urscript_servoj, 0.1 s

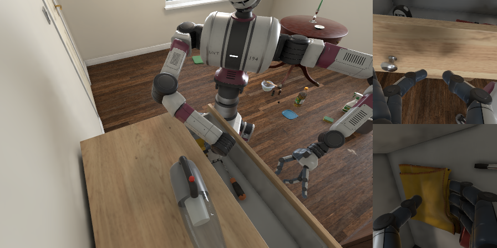R joints 81 3 71 75 -78 -91 32, 404 -21 47, -41 -27 -87, 66 57 -49, 43, tips 0 -30 145, 23 30 147, 0 30 146, -23 29 147. L joints 96 83 45 116 -1 -5 -23, 469 308 106, 58 -58 -57, -71 -71 0, 25, tips 0 22 145, 23 -101 131, 0 -20 147, -23 -101 131. Torso joints 241. Camera 962 45 826, -65 -21 -73, -31 95 0
servoj([1.4085, 0.0561, 1.2305, 1.3121, -1.3598, -1.5805, 0.5548]) # right
rq_move(169) # right
set_thumb([0.000, -0.030, 0.145]) # right
set_index([0.023, 0.030, 0.147]) # right
set_middle([0.000, 0.030, 0.146]) # right
set_ring([-0.023, 0.029, 0.147]) # right
servoj([1.6824, 1.4508, 0.7830, 2.0252, -0.0111, -0.0813, -0.3995]) # left
rq_move(205) # left
set_thumb([0.000, 0.022, 0.145]) # left
set_index([0.023, -0.101, 0.131]) # left
set_middle([0.000, -0.020, 0.147]) # left
set_ring([-0.023, -0.101, 0.131]) # left
set_torso([0.241])

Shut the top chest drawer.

servoj([1.4062, 0.0369, 1.2300, 1.2779, -1.3575, -1.5833, 0.5404]) # right
rq_move(163) # right
set_thumb([0.000, -0.032, 0.145]) # right
set_middle([0.000, 0.031, 0.147]) # right
set_ring([-0.023, 0.029, 0.146]) # right
set_index([0.023, -0.104, 0.128]) # left
set_middle([0.000, -0.021, 0.146]) # left
set_ring([-0.023, -0.103, 0.128]) # left
